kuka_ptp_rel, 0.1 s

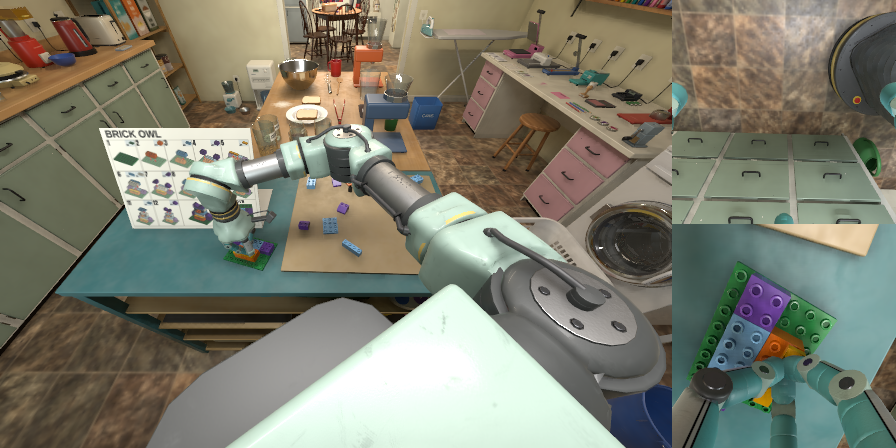R joints 84 13 -96 85 -126 99 92, 512 -12 910, 0 0 -100, -66 75 0, 0, tips 0 -7 146, 5 2 147, -5 2 147. L joints 104 80 -85 118 -128 133 -100, 358 429 1095, 0 0 -100, 0 -100 0, 142, tips 0 82 147, 71 -41 147, -71 -41 147. Torso joints 405. Base. Head -32 50. Camera 91 -38 1435, 54 -34 -77, -53 -85 0

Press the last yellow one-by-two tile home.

R: PTP_REL {A1 -0.13, A2 -0.03, A3 -0.04, A4 -0.10, A5 -0.06, A6 -0.12, A7 0.00}
R: GRIP(34.0)
